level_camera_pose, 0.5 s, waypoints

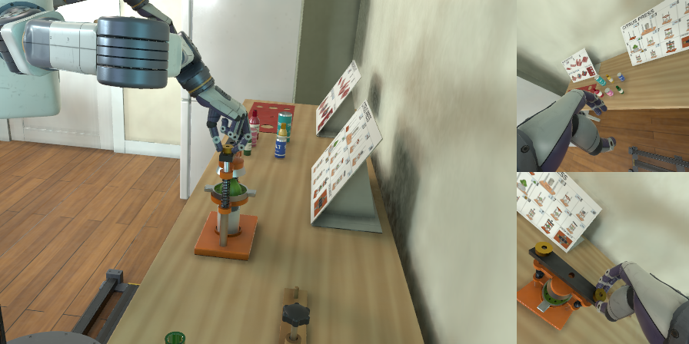R -44 365 1033, 1 100 0, 100 -1 1, 17, tips 11 31 124, 24 63 125, 7 63 125, -10 42 56, -22 42 51. L -293 254 1604, 0 100 1, -90 0 -43, 52, tips 15 -13 124, 24 -80 125, 7 -80 125, -10 -40 66, -21 -39 60. Base. Camera 636, 2 38 93, 100 -7 0
R489591508501600500600499501017t500500500i500500500m500500500r500500500l500500500 L427563651500600501410500457052t500500500i500500500m500500500r500500500l500500500 B500500500

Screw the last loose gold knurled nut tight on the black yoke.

R489591508500600500599500483003t512529488i497486495m498485493r500501500 L427563651500600500410500457053
